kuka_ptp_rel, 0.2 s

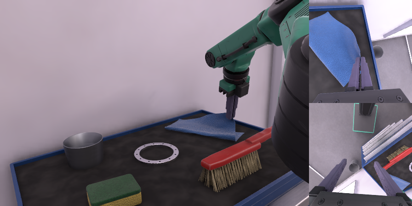R joints 139 26 -97 98 136 -99 74, 384 -35 1230, 0 0 -100, 0 100 0, 80. L joints 112 -16 136 61 63 49 5, 680 220 1011, 40 3 -92, 59 -77 23, 2. Torso joints 798. Camera -102 295 1273, 94 21 -27, 20 -98 -6

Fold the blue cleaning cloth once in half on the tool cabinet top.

L: PTP_REL {A1 0.11, A2 -1.36, A3 -1.15, A4 0.17, A5 -2.90, A6 2.45, A7 -2.67}
L: GRIP(3.1)
